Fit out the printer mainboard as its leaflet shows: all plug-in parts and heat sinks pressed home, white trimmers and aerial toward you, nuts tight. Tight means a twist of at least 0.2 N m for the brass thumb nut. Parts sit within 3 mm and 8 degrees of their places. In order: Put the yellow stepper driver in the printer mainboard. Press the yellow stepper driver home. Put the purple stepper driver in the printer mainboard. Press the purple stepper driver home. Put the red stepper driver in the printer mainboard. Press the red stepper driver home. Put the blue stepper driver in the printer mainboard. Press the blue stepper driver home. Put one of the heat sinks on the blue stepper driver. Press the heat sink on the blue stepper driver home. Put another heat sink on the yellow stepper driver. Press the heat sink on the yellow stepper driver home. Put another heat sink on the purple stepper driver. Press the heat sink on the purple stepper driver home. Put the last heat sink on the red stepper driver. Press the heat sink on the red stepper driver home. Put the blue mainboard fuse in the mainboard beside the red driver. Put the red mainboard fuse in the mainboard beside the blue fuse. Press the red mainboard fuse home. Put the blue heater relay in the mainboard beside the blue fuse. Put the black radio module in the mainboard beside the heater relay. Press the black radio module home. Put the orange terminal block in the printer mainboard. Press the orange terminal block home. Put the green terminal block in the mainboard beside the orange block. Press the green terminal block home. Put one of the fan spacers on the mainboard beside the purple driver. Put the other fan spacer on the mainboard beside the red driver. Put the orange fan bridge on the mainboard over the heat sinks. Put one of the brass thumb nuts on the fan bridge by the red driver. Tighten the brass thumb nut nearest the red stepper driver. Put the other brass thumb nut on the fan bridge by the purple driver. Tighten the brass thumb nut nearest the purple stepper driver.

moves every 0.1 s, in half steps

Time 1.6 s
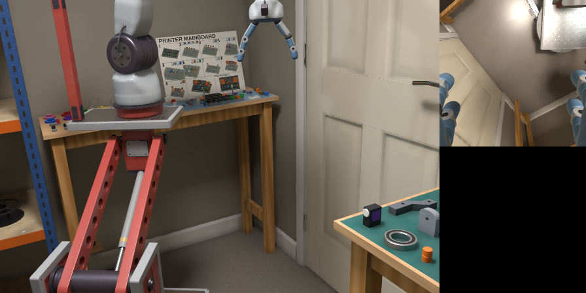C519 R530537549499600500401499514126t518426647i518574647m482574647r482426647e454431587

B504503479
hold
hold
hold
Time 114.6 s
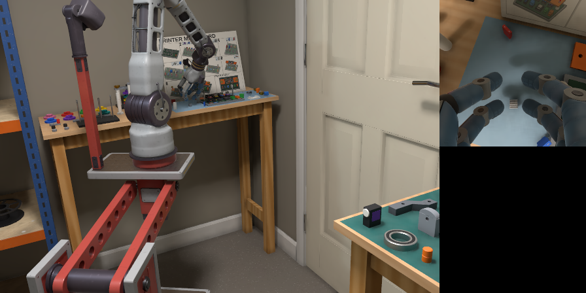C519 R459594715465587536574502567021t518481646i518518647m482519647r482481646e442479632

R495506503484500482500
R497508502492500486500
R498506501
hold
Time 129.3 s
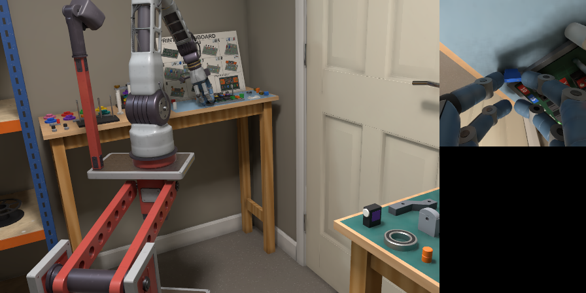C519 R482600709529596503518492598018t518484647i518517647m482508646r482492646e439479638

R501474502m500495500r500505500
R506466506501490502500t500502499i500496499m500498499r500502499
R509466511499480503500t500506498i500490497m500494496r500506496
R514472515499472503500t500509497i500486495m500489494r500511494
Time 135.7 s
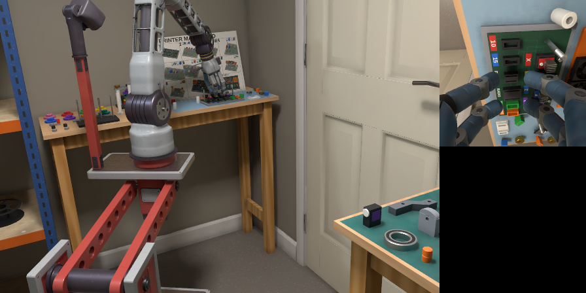C519 R492589720521596519457491590026t519479647i518521647m482520647r482480646e443480638

R509404476t500495500i500505500m500506500r500494500
R515402470t500492500i500508500m500509500r500491500
R517400466t500490500i500510500m500511500r500489500
R514402466t500489500i500511500m500511500r500489500
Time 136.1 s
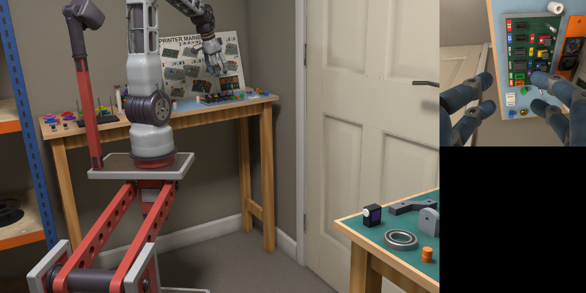C519 R495567714521596519457491590045t519469647i518530647m482530647r482470647e437477626

R514404468t500489500i500512500m500511500r500489500
R515412470t500490500i500512500m500511500r500489500
R512434477t500493500
R507458484
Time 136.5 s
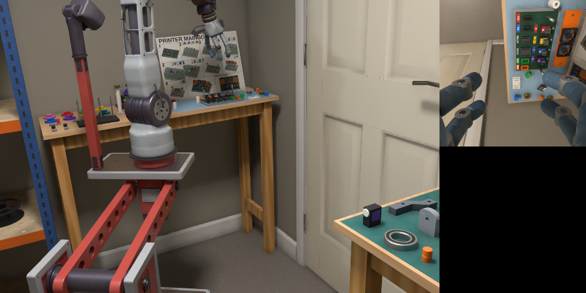C519 R498550708521596519457491590068t519458647i518542647m482542647r482458647e433477618

R503480493
R502494499
hold
R500500500
E501500
E512502
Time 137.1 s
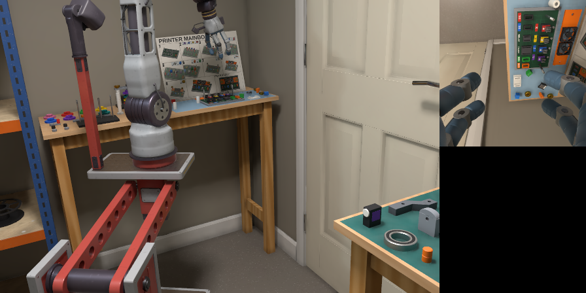C519 R498549708521596519458491590070t519457647i518543647m482543647r482458646e433477618

E533506
E561511
E590517
E617522
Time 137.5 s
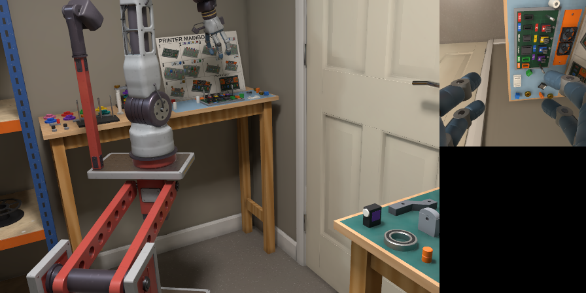C519 R498549708521596519458491590070t519457647i518543647m482543647r482458646e433477618

E639525
E655528
E665530
E668531
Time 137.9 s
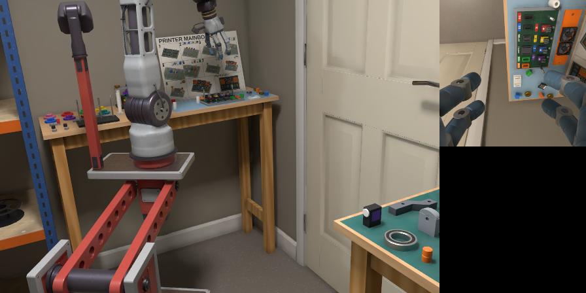C519 R498549708521596519458491590070t519457647i518543647m482543647r482458646e433477618

E665530
E654528
E638525
E616521
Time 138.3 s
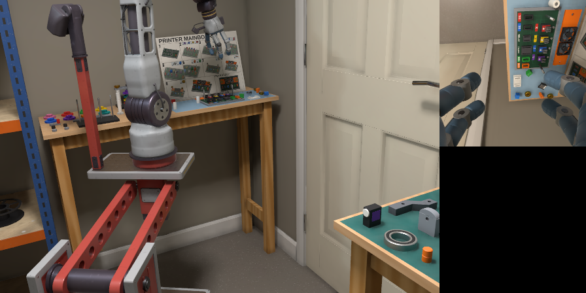C519 R498549708521596519458491590070t519457647i518543647m482543647r482458646e433477618

E589516
E558510
hold
hold
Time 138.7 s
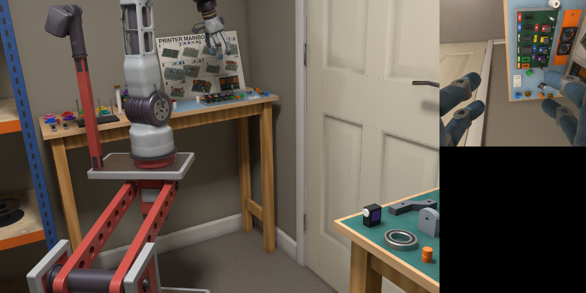C519 R498549708521596519458491590070t519457647i518543647m482543647r482458646e433477618

hold
hold
hold
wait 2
R500486500t500497500i500503500m500504500r500496500
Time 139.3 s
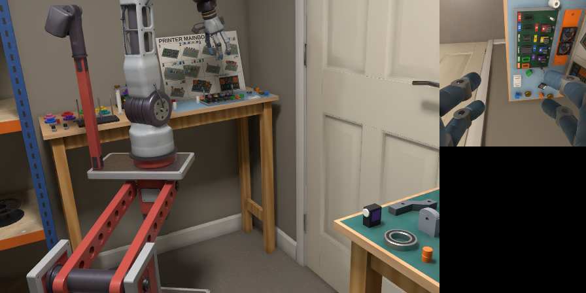C519 R498549708521596519458491590070t519457647i518543647m482543647r482458646e433477618

R501470498t500493500i500507500m500507500r500493500
R510452491499508502500t500490500i500510500m500510500r500490500
R522444480499516504500t500489500i500511500m500511500r500489500
R541458465500524506500t500489500i500511500m500511500r500489500
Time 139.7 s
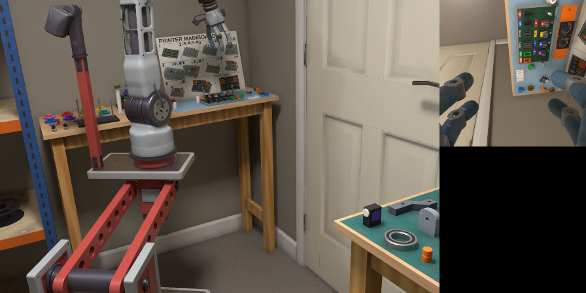C519 R501540705521596517463491593090t519447647i518553647m482552647r482448647e433477617

R554478451498530507500t500489500i500511500m500511500r500489500
R560494445498534507500t500488500i500511500m500511500r500489500
R562498443498534507500t500490500i500511500m500511500r500488500
R562500445498534507500t500493500i500510499m500510499r500490499
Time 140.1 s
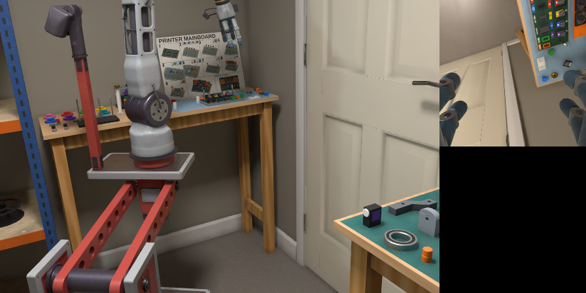C519 R513537694519598512487491599119t519432647i518567647m482567647r482433647e435477619

R562500445500532506500t500495500m500506500r500494500
R562500443500532506500
R562500443498534507500i500501500
R562502445498534507500
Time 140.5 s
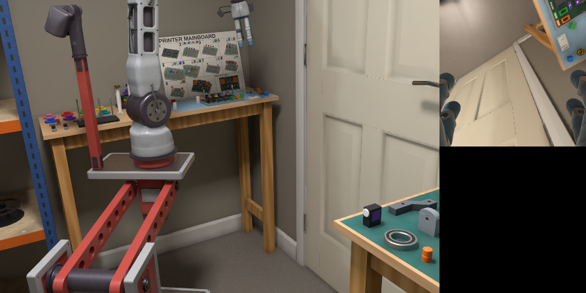C519 R527537682515599507512491599126t519427647i518573646m482573647r482427647e440477622

R559500448500538506500
R537500466505564505500
R512500489512594505500
R500500500514608505500
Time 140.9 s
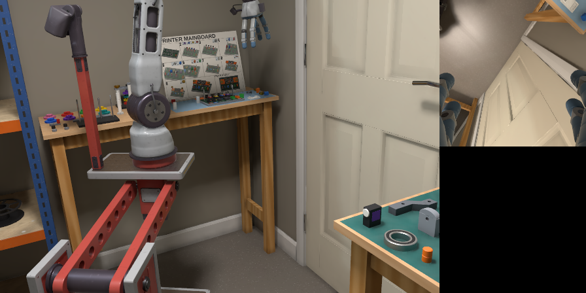C519 R535537674513599504557489581126t519427647i518573646m482573647r482427647e444478624

R500500502514610505500
R500500500516608504500
R500500500516608504500
R500500500516610504500
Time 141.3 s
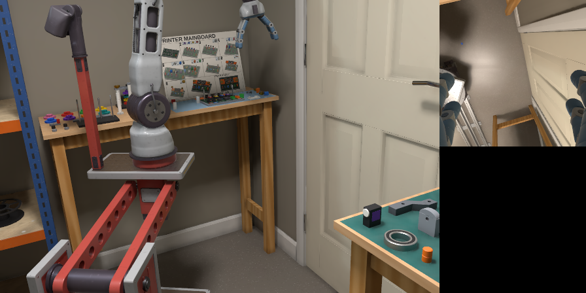C519 R535537674513599504598486512126t519427647i518573646m482573647r482427647e445478624

R500500500516610504500
R500500500516610504500
R500500500514610505500
R500500500514610505500
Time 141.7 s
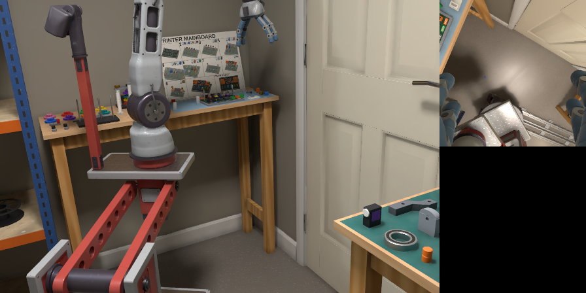C519 R535537674514599504575492435126t519427647i518573646m482573647r482427647e445478624

R500500500516610504500
R500500500516610504500
R500500500516610504500
R500500500516608504500
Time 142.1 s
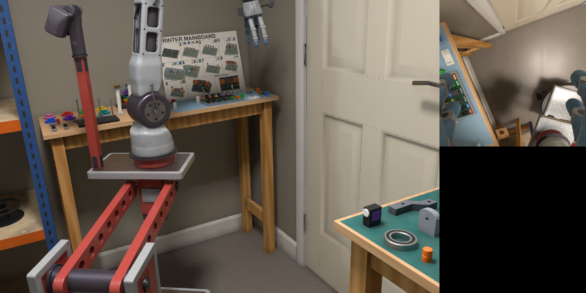C519 R535537674514599504502503400126t519427647i518573646m482573647r482427647e445478624

R503500497516604504500
R527500477510578506500
R552500454502550508500
R562500443500536508500
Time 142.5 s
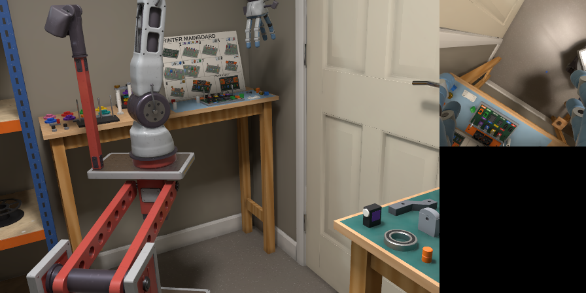C519 R540537669511599503446509416126t519427647i518573646m482573647r482427647e449479625

R563500441500532506500
R563500441500532506500
R564500443500534506500
R564500443500534506500
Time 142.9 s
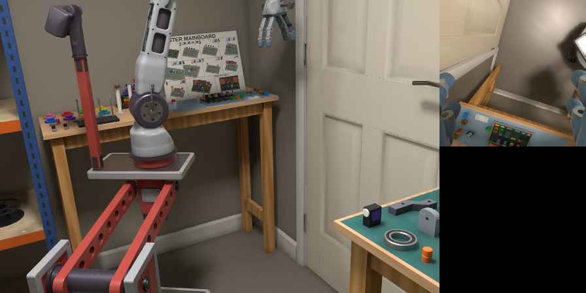C519 R554536656507600501426506433126t519427647i518573646m482573647r482427647e460481626

R564500443500532506500
R562500443500532506500
R557500448500530506500
R542502462499522504500
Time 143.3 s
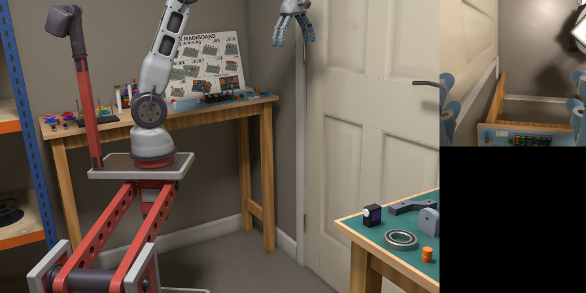C519 R567536644501600500412501452126t519427647i518573646m482573647r482427647e475486625

R527502475499512502500
R512500489500506502500
R505500497500502500500
hold
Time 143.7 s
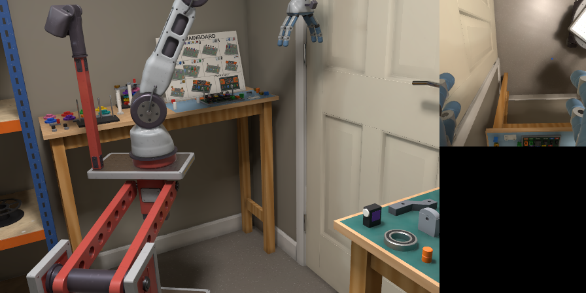C519 R571537641500600500409500458126t519427647i518573646m482573647r482427647e479488625

hold
hold
B496497502
B490493504
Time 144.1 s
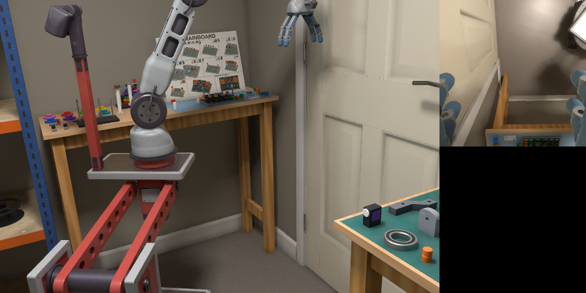C519 R571537641500600500410500457126t519427647i518573646m482573647r482427647e479488625

B482488507
B475483509
B468478512
B461475514
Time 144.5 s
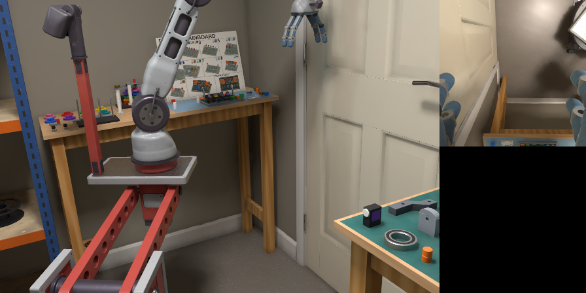C519 R574537632500600500411500455126t519427647i518573646m482573647r482427647e482488615

B456472517
B451469518
B447468520
B443466521
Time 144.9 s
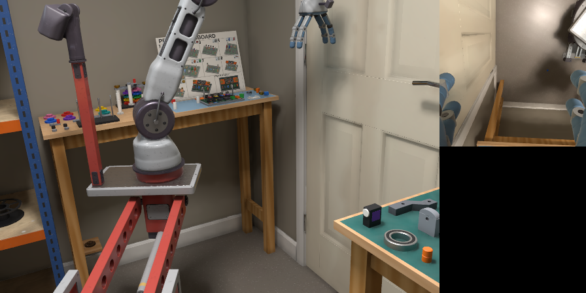C519 R578537617500600500414500450126t519427647i518573646m482573647r482427647e487488595

B441466522
B439467522
B439468522
B439469521
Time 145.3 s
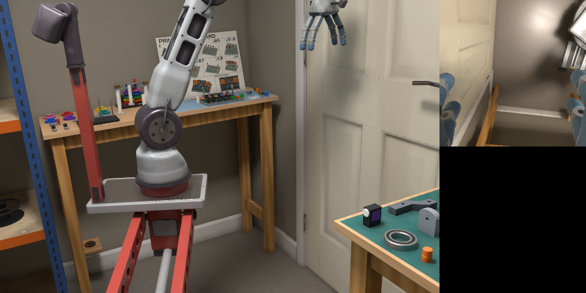C519 R583537599500600500417500444126t519427647i518573646m482573647r482427647e493488572

B441471520
B443474520
B447477519
B452479517
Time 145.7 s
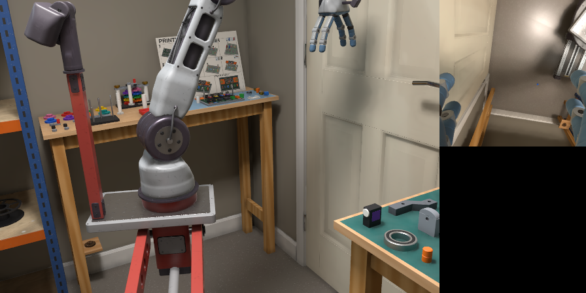C519 R586537582500600500421500439126t519427647i518573646m482573647r482427647e499488549

B458482514
B464486512
B471489510
B479492507
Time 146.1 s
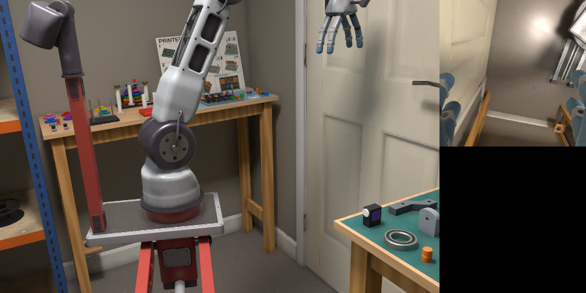C519 R588537572500600500423500437126t519427647i518573646m482573647r482427647e503488535

B488496504
hold
hold
hold
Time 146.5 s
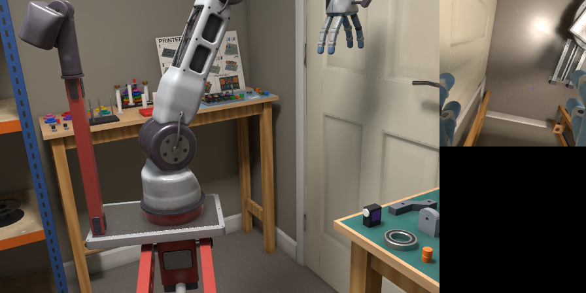C519 R588537571500600500423500436126t519427647i518573646m482573647r482427647e503488532

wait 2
E493500
E475499
E447498
E417497
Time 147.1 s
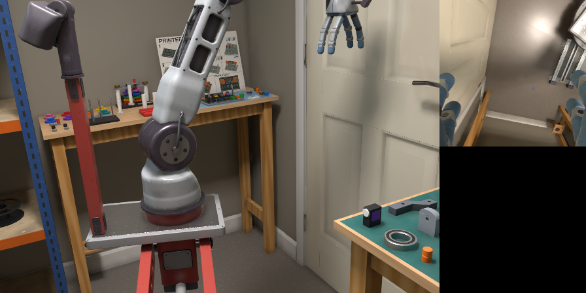C519 R588537571500600500423500436126t519427647i518573646m482573647r482427647e503488532

E389497
E365496
E348495
E338495
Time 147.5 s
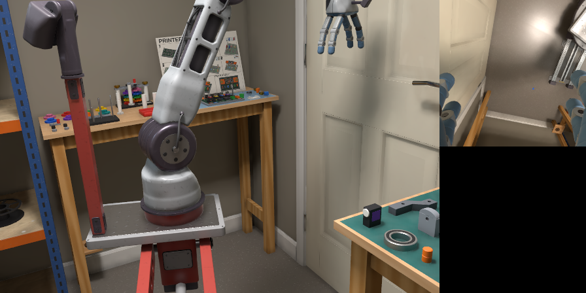C519 R588537571500600500423500436126t519427647i518573646m482573647r482427647e503488532

E336495
E341495
E354495
E374496
